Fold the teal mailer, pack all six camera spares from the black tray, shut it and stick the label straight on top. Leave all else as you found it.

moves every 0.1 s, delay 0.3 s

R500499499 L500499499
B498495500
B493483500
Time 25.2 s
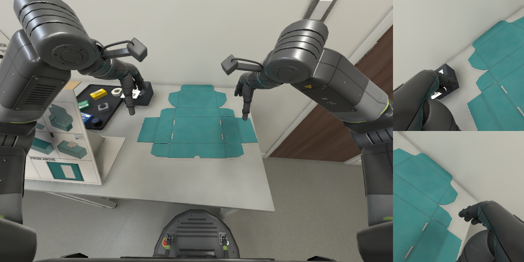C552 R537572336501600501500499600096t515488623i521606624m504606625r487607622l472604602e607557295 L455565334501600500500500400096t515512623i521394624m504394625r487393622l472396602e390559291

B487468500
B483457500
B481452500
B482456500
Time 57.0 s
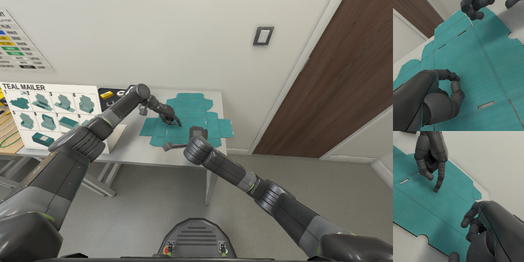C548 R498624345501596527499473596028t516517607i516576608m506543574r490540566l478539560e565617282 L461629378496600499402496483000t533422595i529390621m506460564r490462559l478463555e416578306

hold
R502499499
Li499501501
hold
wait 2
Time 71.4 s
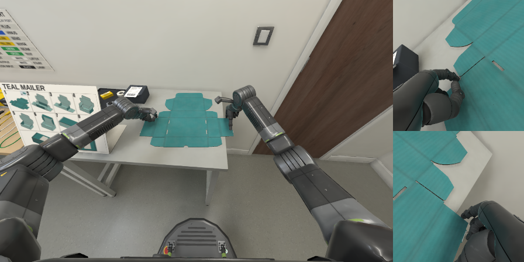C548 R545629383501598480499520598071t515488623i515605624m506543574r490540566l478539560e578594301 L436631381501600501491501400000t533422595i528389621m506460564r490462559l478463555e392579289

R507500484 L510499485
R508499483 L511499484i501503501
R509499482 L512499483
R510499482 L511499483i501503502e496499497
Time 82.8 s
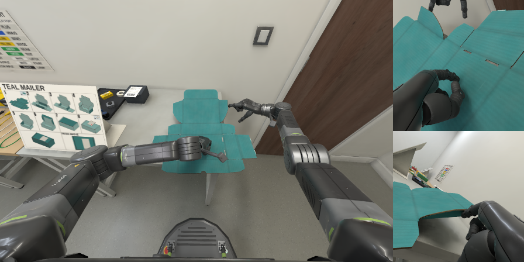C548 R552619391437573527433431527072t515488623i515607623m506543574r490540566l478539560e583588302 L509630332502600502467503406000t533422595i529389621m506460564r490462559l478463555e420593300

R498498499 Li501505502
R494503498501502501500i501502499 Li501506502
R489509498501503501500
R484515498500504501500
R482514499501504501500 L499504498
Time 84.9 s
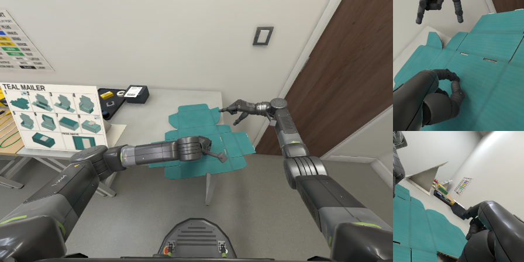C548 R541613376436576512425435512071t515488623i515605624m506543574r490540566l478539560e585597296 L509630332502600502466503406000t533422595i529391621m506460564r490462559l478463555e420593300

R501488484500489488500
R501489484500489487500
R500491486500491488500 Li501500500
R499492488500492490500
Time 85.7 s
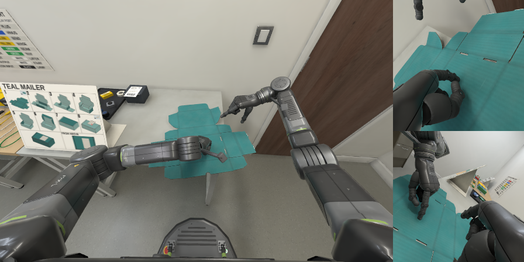C548 R543605365461592497409461489071t515488623i516605624m506543574r490540566l478539560e588588300 L509630332502600502466503406000t533422595i529391622m506460564r490462559l478463555e420593300

Li500500499
hold
hold
R500499496500503501500 L499499499i500501501
R500499491500507501500 L499494499
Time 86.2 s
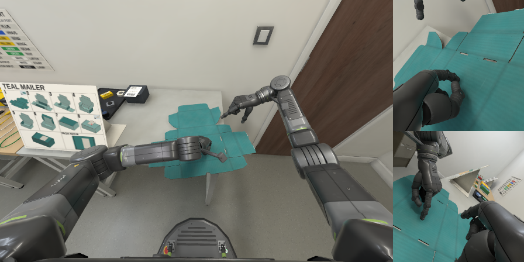C548 R543605365462592497408462488071t515488623i516605624m506543574r490540566l478539560e588588301 L509630332502600502466503406000t533422595i529391621m506460564r490462559l478463555e420593300

R501501485501510502500 L498489499
R501500482501512502500 L498486498i500499500
R501501480501513503500 L497489498500501501500i500499500
R500500479501514503500 L496493499500502500500
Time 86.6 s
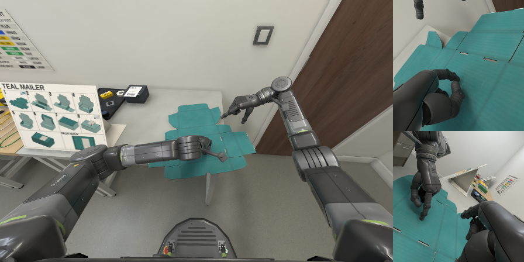C548 R543605363461592499408461494071t515488623i516605624m506543574r490540566l478539560e591593295 L508629331501600501466501406000t533422595i529391622m506460564r490462559l478463555e420592300

R500501478501515503500 L494498501500504500500
R500502477501516503500 L493498502500506500500e489493499
R500503476501516503500 L492499503500508500500e486491499
R499502476500516504500 L490499504500511500500
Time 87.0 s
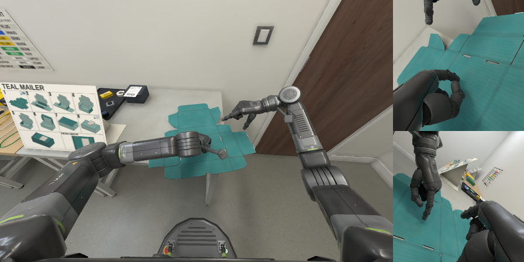C548 R544606356459591507409458508071t515488623i516605624m506543574r490540566l478539560e597600286 L507626331501600501465501406000t533422595i529390622m506460564r490462559l478463555e420591301

R499502476500517504500 L488499505500514500500
R499503476501517504500 L487498507500515500500
R499503476501516503500 L486499507500517500500
R499503477501515503500 L486500506500518500500
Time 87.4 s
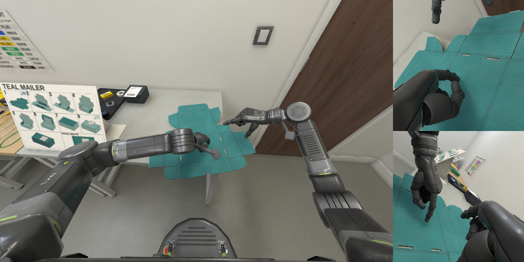C548 R544607347457589518416454529071t515488623i516605624m506543574r490540566l478539560e604610267 L504626333500600501453501412000t533422595i529390622m506460564r490462559l478463555e412587300

R498503478501515503500 L485499507500519499500
R497503478501514503500 L485499508500520499500
R493503477502514504500 L484499508500520500500
R490504475504513505500 L484499508500521500500
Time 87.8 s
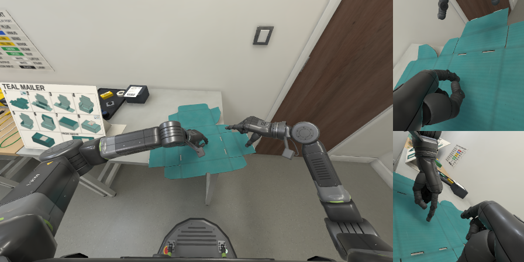C548 R544608339458587528426450545071t515488623i516605624m506543574r490540566l478539560e606613255 L499626335500600500436500423000t533422595i529390622m506460564r490462559l478463555e406584299

R487505474505513505500 L485499507500520500500
R485505474506513505500 L486499507500519500500
R482506475507514506500 L488499507500518500500
R480506475508514506500 L489499508500517499500
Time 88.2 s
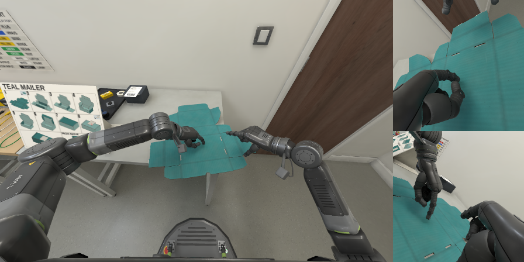C548 R541610330460583540440444557071t515488623i516605624m506543574r490540566l478539560e602620234 L493625339501600500415501447000t533422595i529390622m506460564r490462559l478463555e399579296

R480507477508513505500 L490499506500515500500
R481508480508512504500 L490500505500513500500
R482509484507512504500e456497454 L492500504500511500500
R484511488506512504500e463493461 L494500504500508500500
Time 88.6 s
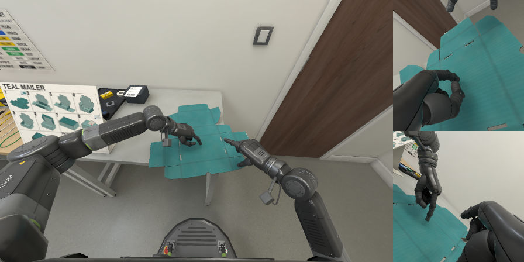C548 R535612322462576553455435561071t515488623i516605624m506543574r490540566l478539560e590625219 L488625341501600500406501466000t533422595i529390622m506460564r490462559l478463555e398577296

R486517493505511503500 L497500503500505500500
R488524498504511502500
R490529503503510501500 L500503501500501500500
R492530507503508501500 L500506500
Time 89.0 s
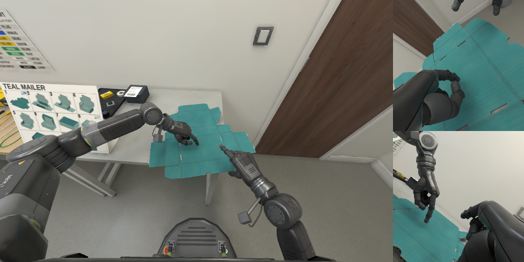C548 R528616315469567567471426561071t515488623i516605624m506543574r490540566l478539560e570623197 L485625343501600500402501482000t533422595i529390622m506460564r490462559l478463555e399577297

R494520513 L500509500
R496507519 L501510500
R498498516 L501510500e501500501
R500498508 L501508500e501500501
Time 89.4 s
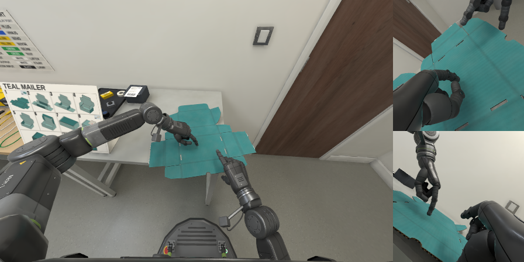C548 R525625316476564573479423560071t515488623i516605624m506543574r490540566l478539560e562622193 L485627344501600500401501483000t533422595i529390622m506460564r490462559l478463555e399577297

L500504500
R501499501500501500500 L500504500
hold
Li500501500
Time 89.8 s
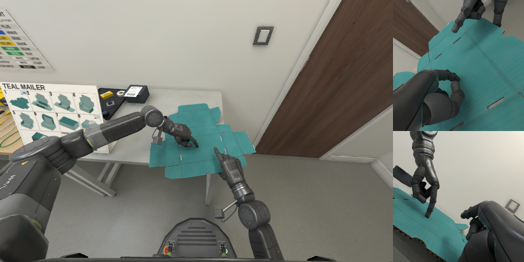C548 R524627321477563574480423560072t515487623i516605624m506543574r490540566l478539560e559625198 L485630344502600500401502483000t533422595i529390621m506460564r490462559l478463555e399578296

L500503500
Li499501500
hold
R501500502 Li499502501
R501501502
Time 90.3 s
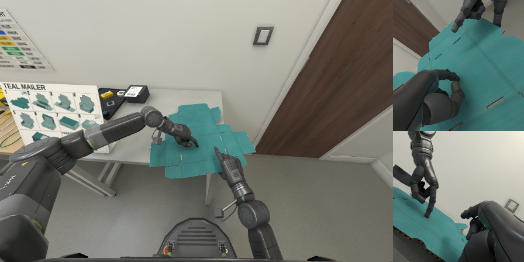C548 R524627322478563574480423560072t515487623i516605624m506543574r490540566l478539560e558625198 L485630344502600500401502483000t533422595i529389621m506460564r490462559l478463555e399578296

Rt501502501
Li500503501
hold
Rt500502501
R500497501 Li500503501
